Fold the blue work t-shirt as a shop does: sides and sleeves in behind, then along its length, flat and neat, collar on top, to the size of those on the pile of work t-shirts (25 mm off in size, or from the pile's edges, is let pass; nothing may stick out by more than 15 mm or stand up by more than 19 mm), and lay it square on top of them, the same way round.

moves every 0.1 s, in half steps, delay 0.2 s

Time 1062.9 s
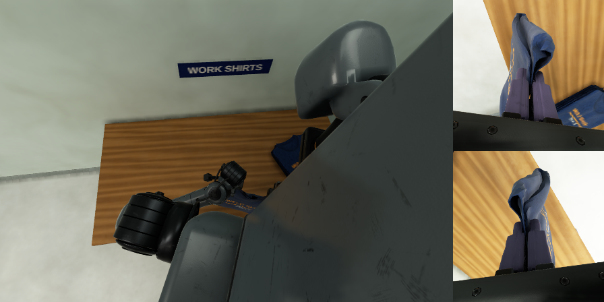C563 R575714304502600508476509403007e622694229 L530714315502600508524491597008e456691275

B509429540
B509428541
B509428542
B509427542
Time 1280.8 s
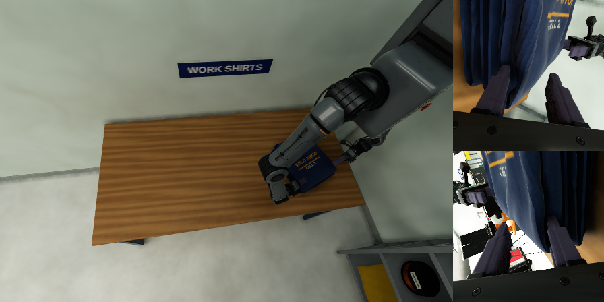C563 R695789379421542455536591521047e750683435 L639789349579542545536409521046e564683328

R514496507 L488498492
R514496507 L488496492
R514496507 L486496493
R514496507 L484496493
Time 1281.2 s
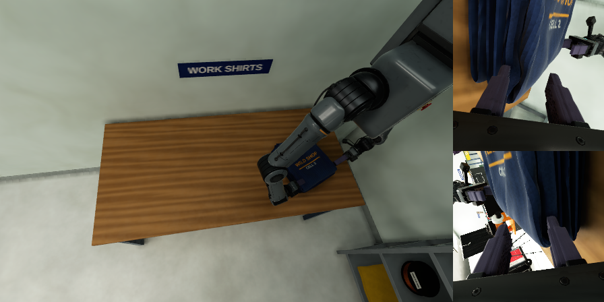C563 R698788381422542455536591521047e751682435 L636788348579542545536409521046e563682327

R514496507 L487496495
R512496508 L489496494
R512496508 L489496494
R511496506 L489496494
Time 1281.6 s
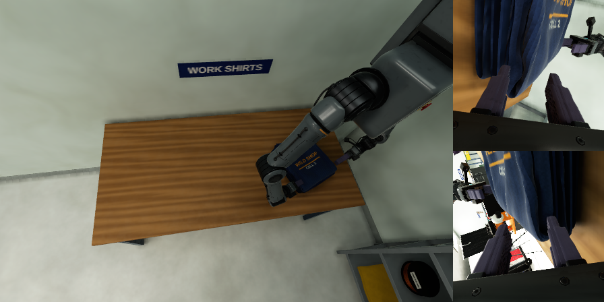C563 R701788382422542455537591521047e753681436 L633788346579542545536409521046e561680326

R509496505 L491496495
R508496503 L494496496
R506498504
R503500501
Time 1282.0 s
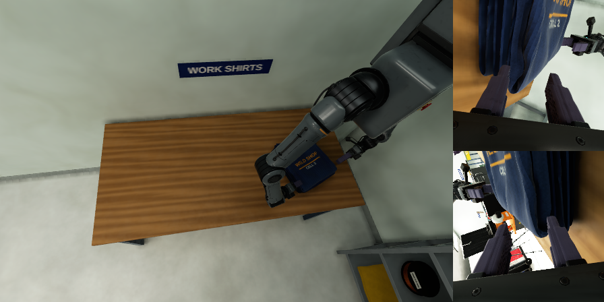C563 R703787383421542455536591521047e754680437 L631787345579542545536409521046e560679325

L500500500
hold
R498500501 L500498500500500500504
R497494503503500497500 L499492503498498505500
R493486505506500493506 L498486505497500508503
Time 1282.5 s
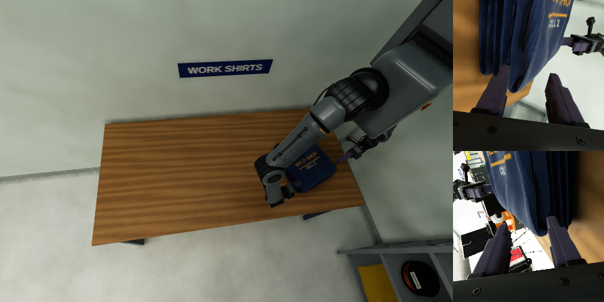C563 R703787384421542455536591521047e754680437 L631786345579542545536409521046e560679325

R492482506505500491500 L497482508495500509500e466480512
R493480505504500490504 L497480510494500511505
R492476507505500487500 L497478508494500511500
R492474506507500486500e511474537 L497476508492500512504
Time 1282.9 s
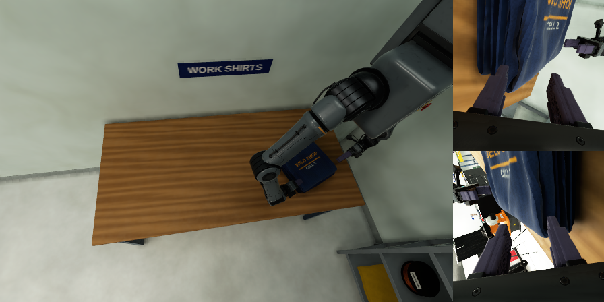C563 R702783385424549457542587525053e757675444 L631783347575549544543413525049e553675327

R490476508508500488500 L497474510493500514500
R490476508508500488505 L496474510493500514506
R490474508507500486500 L496474510491500515500
R491472510508500484508 L496472510491500515503
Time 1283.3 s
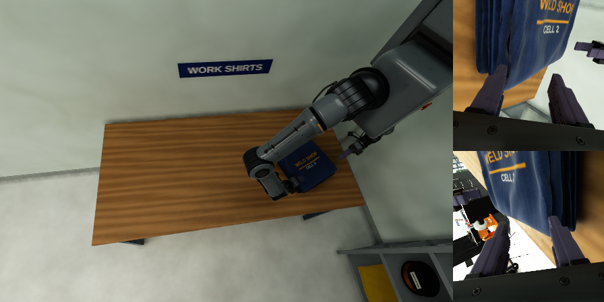C563 R700778386430559460551581530051e760670451 L630777348570559541551419530055e545668327

R489472511508500484500 L496472510491500515500
R491472510508500484500 L496472510492500516503
R491472510510500483500 L496472512492500516500
R491472510510500483505 L496472510490500517500
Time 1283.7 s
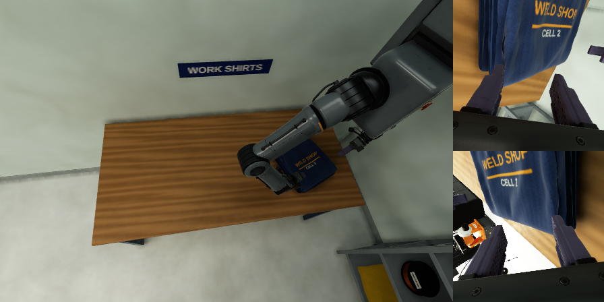C563 R698771389438570464560572535059e763664455 L629771351562570536561429535061e540662326

R492472512510500483500 L494472511491500519500
R495472513508502484503 L494472511490498517505
R492474512504512483500 L496474512487488512500
R493474514500524485500 L495474513486478508503
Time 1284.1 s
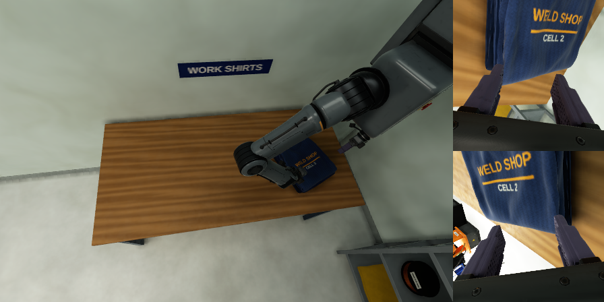C563 R696765391448580470569560540067e765659458 L628765353551580530569440541066e537657325

R492472512498530486500 L494474511485470506500
R495472513496532484505 L494474511487466505503
R493474514496534484500 L495472513486466503500
R493474514497534486503 L493472514486466503500
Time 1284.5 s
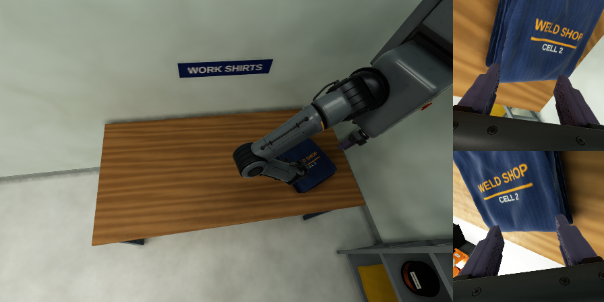C563 R694759394453586479583551524072e768657457 L626759356541586531561449560072e537655322

R493474514497534486500 L490474513486466503500
R495474515497534486503 L493476509484466504505e503502497
R495476513497534486500 L491476510484466504500e504504498
R496476512497534486500 L492476512486466503500e505506496
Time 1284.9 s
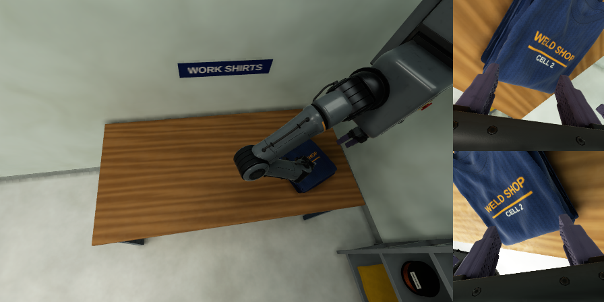C563 R693753397458590489591542499078e770656455 L625753358530590530544459580077e537654320

R494476511497534486500 L490476508487468505500
R496476512496532484504 L492476507487468505505
R496478512497532486500 L492478507486468503500
R496480512497532486503e494514490 L490480508486468503500
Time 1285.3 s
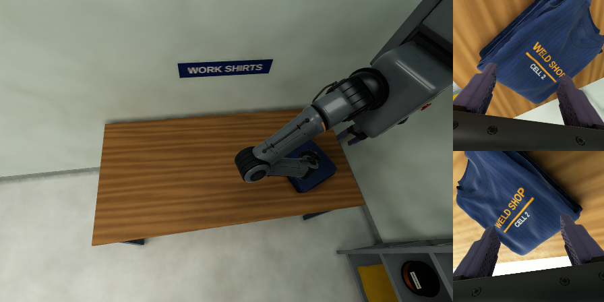C563 R692748400467594495592531474082e770658452 L623748360520594527523469592082e539656319

R496480512497532486500e491518489 L492480507486468503500
R497482514497530486500 L490480508486470503504
R500482511497530488500 L492482506487470505500
R498484512497528488504 L492484506489470505500
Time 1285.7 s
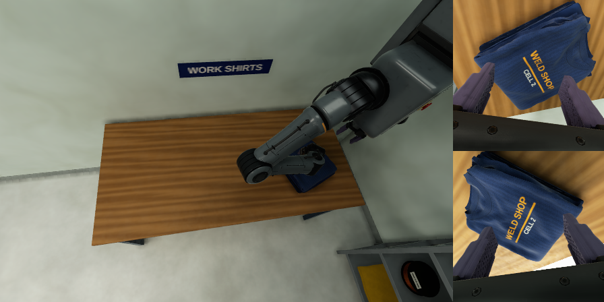C563 R691743403476597499585520452085e769661450 L621743362512597520501480598086e541658318

R499484509497528488500 L492486506489472505500
R497486510499528487500 L490486506489474505504
R501486508497526488500e481538449 L493488503488474503500
R500488506498522490503e494530427 L493488505490476502500
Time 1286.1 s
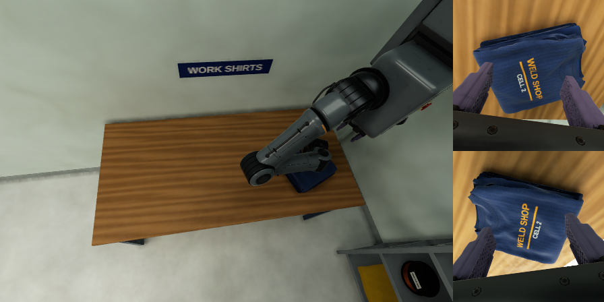C563 R691740405485599502574512434089e766667443 L619739363506599513480488597090e545663319

R495494504497516493500e506518404 L503490512494484500500e556544488
R496498502498510496500e515504399 L503496507496490502500e579534446
R506498504500508496500e517492400 L497502499497494503500e588512419
R502496504501508497500e511488400 L503498507501494502500e608504410
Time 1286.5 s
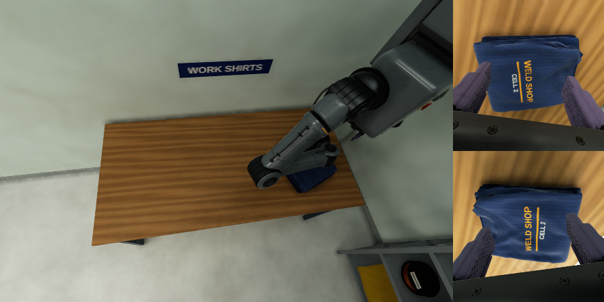C563 R690738406491600501566507425092e768671426 L619737365504600508467494594090e556671314

R499498503501508497500e502488400 L505496511500494500500e634498406
R506498504500508496500e494486395 L490500496495492504500e656480406
R504496505500510496500e480480372 L481500491494490507500e691468417
R502496504500512496500e458476351 L487498495494488507500e721464448
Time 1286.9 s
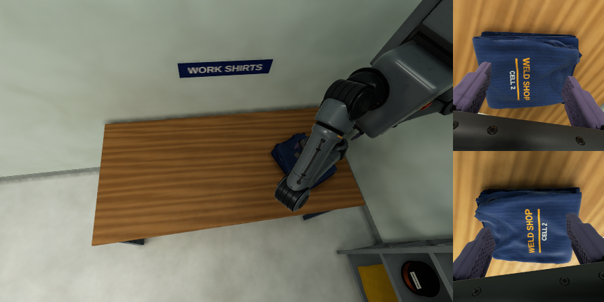C563 R691737407494600501561504421092e769668404 L619736366504600507462495592090e584670295

R502496506500512494500e437472346 L490496496493486505503e724462488
R499494507500514494500e414470354 L489494500493486505500e710462526
R502494506501514493500e411470379 L492496497493488505500e672464546
R505496502500508496500 L495498493495494504500
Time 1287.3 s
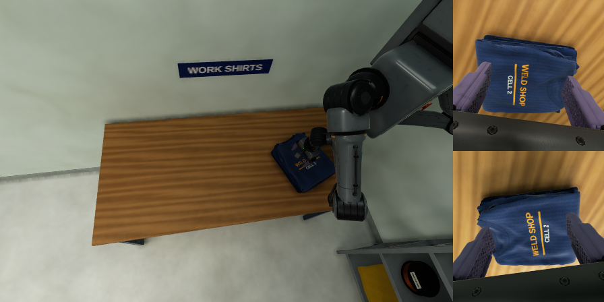C563 R691736408498600500553501415092e756662371 L617735365501600502453499588093e630662291

hold
Le511496506
hold
hold
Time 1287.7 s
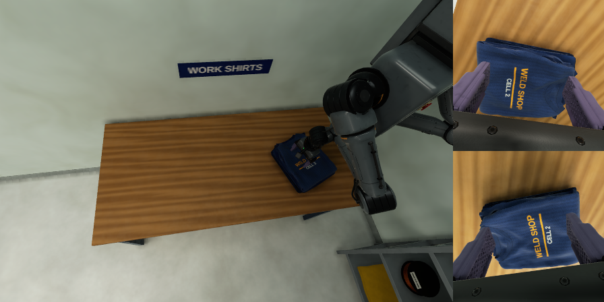C563 R692735408500600500550500414092e750660364 L616735364500600500450500587093e641659295

hold
R500508494e504488494 L506508498500500500497
R501518487502500499495e516480498 L510518494500500500493
R503522481e528482510 L514522488
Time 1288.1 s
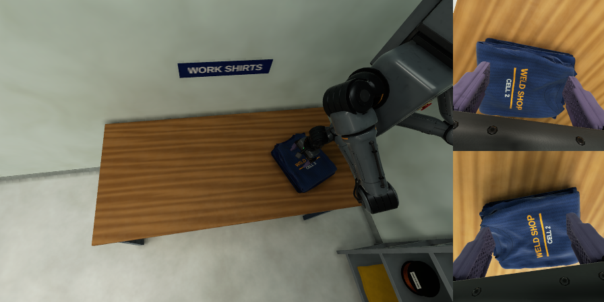C563 R692736408500600500550500414092e750659363 L617736364500600500450500587093e641659295

R501524482500500500490e532490519 L517524489500500500488
R502528480e538500534 L518528491e445494471
R500530478500500500485e544506549 L517530489500498500491e430506471
R502532478e542510554 L519532488e430508477
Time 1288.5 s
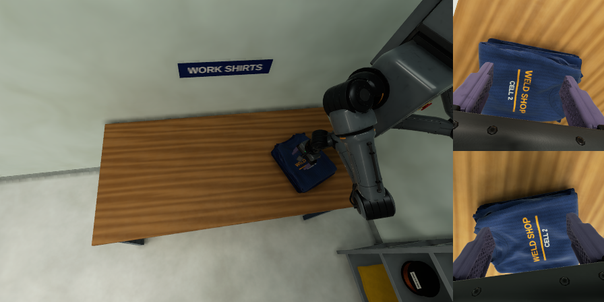C563 R692742403501600500550500414084e757657367 L620741362499600499450500587081e632657288

R502534478498500501494e537510554 L521534487502500499494e434504482
R503536475e531512550 L521536487e441504487
R503538475500500500494e523512547 L520538485501500497494e446508494
R504538477e517512543 L520538485e452510498
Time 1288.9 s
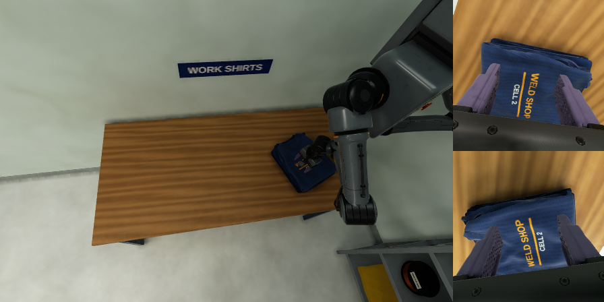C563 R693749398501600500550500414071e764660379 L624749359499600500450500586070e617658284

R501540476501500502493e511512537 L520540485500500500494e458512502
R501542476e504508520 L521542487e464514506
R504542477500500500495 L518542486500500500494e469514508
R502540478 L518540486e485510506
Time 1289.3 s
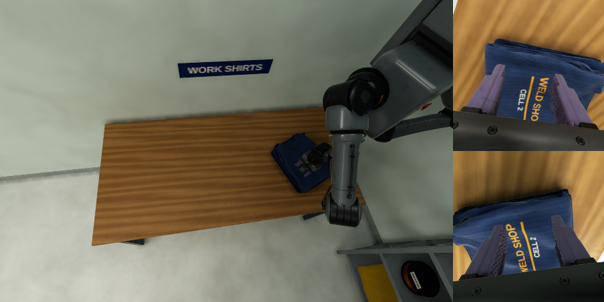C563 R693758393500600501550500413058e766662386 L629758356499600500450500586058e608661285

R502542480498500501494 L517540489502500499495
R503542481 L519542488
R503540481500500500495 L517542489499500498495
R501538480 L515540489
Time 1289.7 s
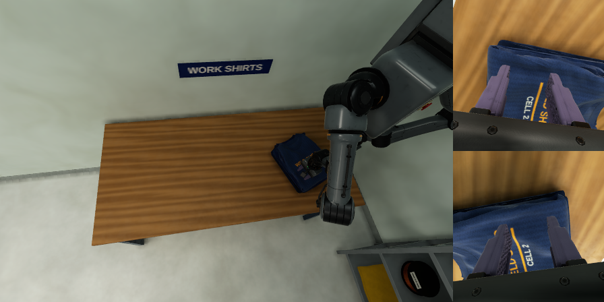C563 R694768388501600500550500413047e764664385 L633768353499600500449499586047e607663287

R501538482500500500496 L513538490500500500495
R502538484 L513536490
R503536486500500500496 L511534491500500500497
R502532488 L510532492
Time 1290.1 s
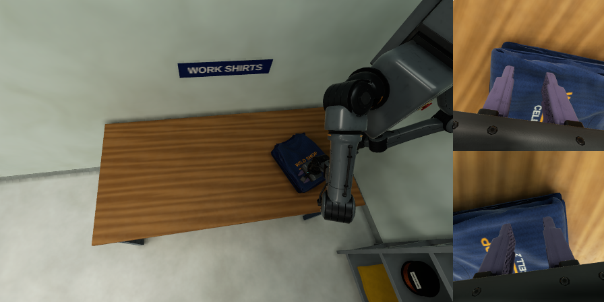C563 R694777384501600501550500413038e761666383 L636776350500600500449500586037e610665289

R502528488 L508530493500500500497
R501526491 L508526494
R501522493 L508522494
R501512497 L505512496
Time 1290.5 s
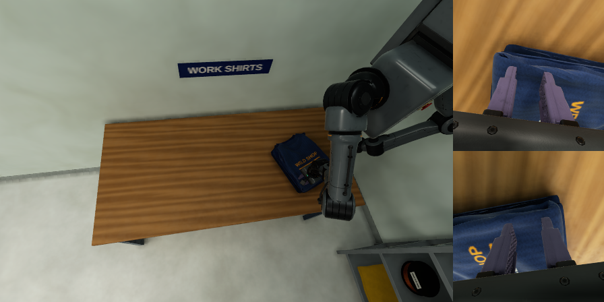C563 R695783382501600501550500413034e758668383 L638783349500600500449500586031e612667291

R501504497498500501503
hold
R500498500500500500500
R500498500500500500494 L500500500
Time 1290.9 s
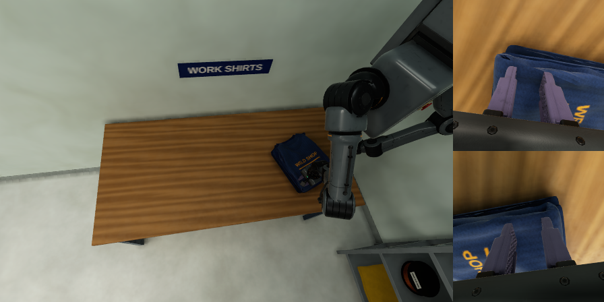C563 R695785381500600500550500413037e758669383 L639785348500600500449500586031e612668291

R500500500
hold
R500500500500500500504
hold
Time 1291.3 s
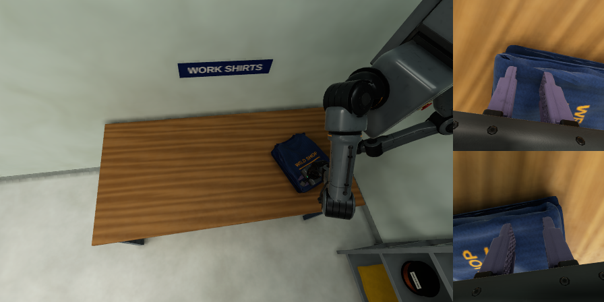C563 R695785381500600500550500413031e758669383 L639785348500600500449500586031e612668291

hold
R500504500 L500504500
R500508500 L500508500
R498508501 L501510502
R497510499 L501510502
R499512498 L501510502
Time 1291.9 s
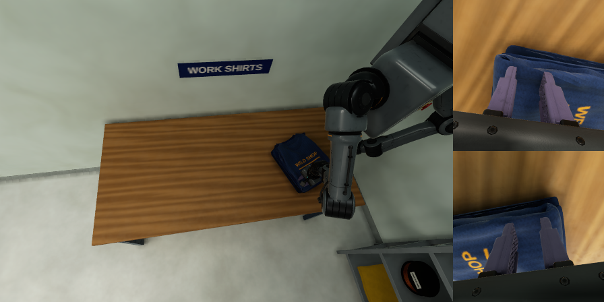C563 R695786381500600500550500413031e757669383 L639786348500600500449500586031e612669292

R499512498 L501512502
R498512501 L503514501
R498514501 L502514499502502499500
R500514500 L500512500
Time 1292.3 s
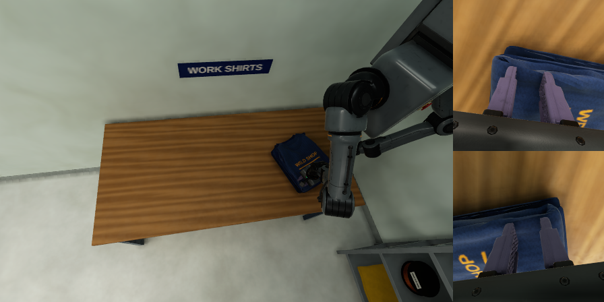C563 R695788381500600500550500413031e756670383 L639788349500600500449500586031e613670293

R499512498 L500512500
R500512500 L501512502
R500510500 L500510500
R498508501 L500508500
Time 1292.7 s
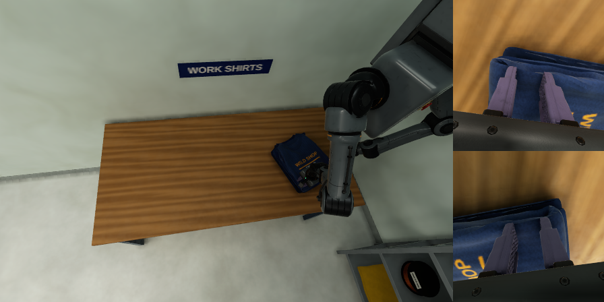C563 R695791381500600500550500413031e754672383 L639791349500600501450500587031e613671295

R500508500 L503508501
hold
hold
hold
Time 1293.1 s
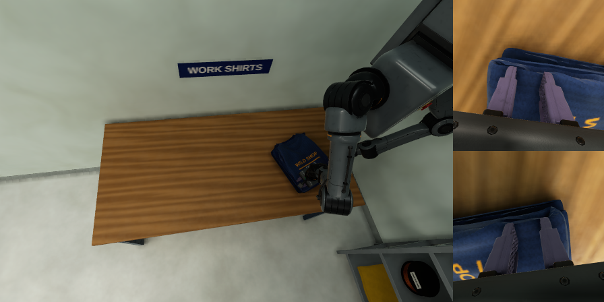C563 R695793381501600500550500413031e753672383 L639793349500600501450500587031e614672295

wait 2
R499502498 L500502500
R499506498 L500508500
R498510501 L500510500
R501510502 L500510500
R500510500 L500510500
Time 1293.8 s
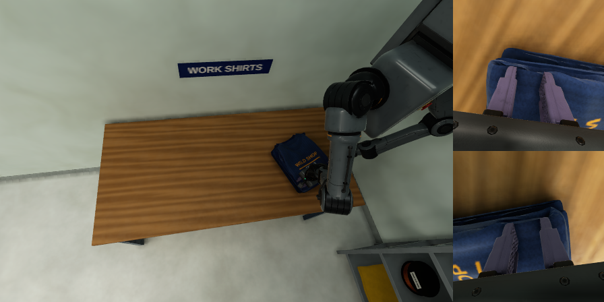C563 R694794381500600500550500413031e753673383 L639794349500600500450500587031e614672296

R500510500 L500508500
L500506500
L500506500
R503506501 L499506498
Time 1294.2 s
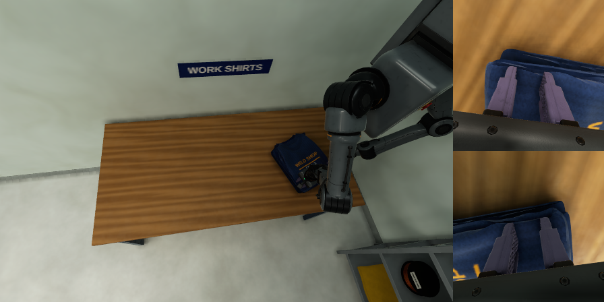C563 R694796381500600500550500413031e752674383 L639796349500600501450499587031e614673297

R503508501 L499508498
R501508502
hold
R503508501 L500508500
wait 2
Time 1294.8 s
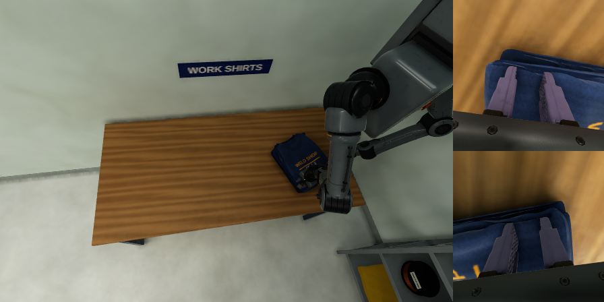C563 R694796381500600500550500413031e752674383 L639796349500600501450499587031e614673297

L499508498
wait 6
R500510500
L499510498
R503508501
hold
L500508500
hold
hold
hold
hold
L499510498
hold
hold
R501496502 L498498501
R501484502 L498486501
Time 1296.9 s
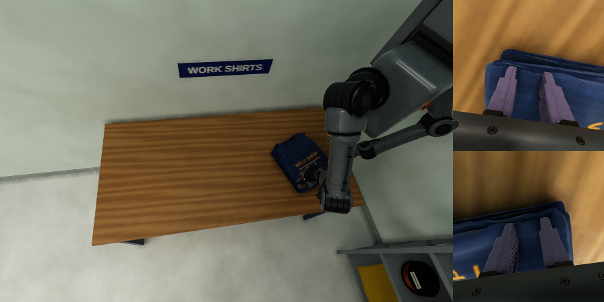C563 R694796381500600500550500413031e752674383 L639796349500600501450499587031e614673297

R499476503 L499478503
R496472506 L496472506
R494474511 L493474509
R491478515 L491476515
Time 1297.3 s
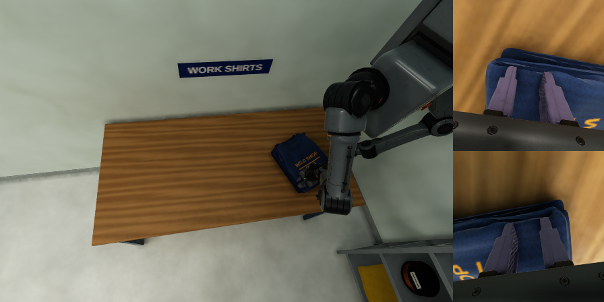C563 R694792381500600500550500413031e754672383 L639792350500600501450499587031e613671295

R486480523 L486478525
R479480532503498501500 L482482535498500501500
R475484540 L478486541
R474490543 L479490543
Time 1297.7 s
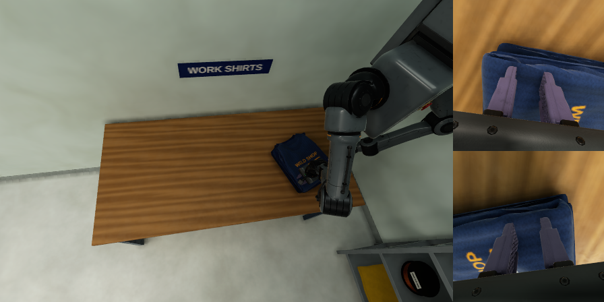C563 R691787385500600500550500414031e756672385 L637787354500600500450500587031e611671295

R474496541 L478496541
R475500538 L478500541
R477500538 L479500539499500498500
R477500538 L479500539
